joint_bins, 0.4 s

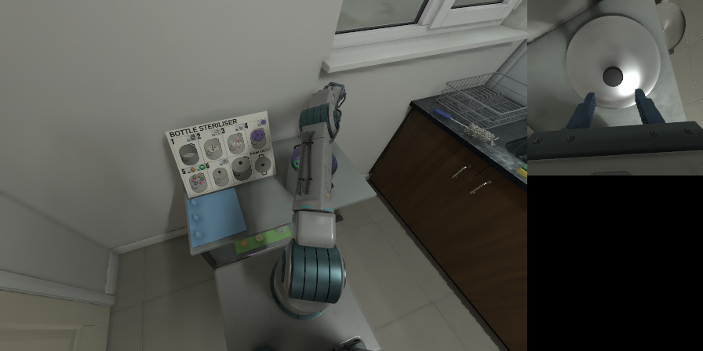R joints 24 71 -29 43 29 71 -24, 644 -395 107, -1 0 -100, -35 -94 0, 57. Torso joints 556. Base. Head -18 52. Camera -5 127 780, 58 -19 -79, -31 -95 0

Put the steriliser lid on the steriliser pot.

134 146 130 100 128 136 134 132 128 128 128 128 128 128
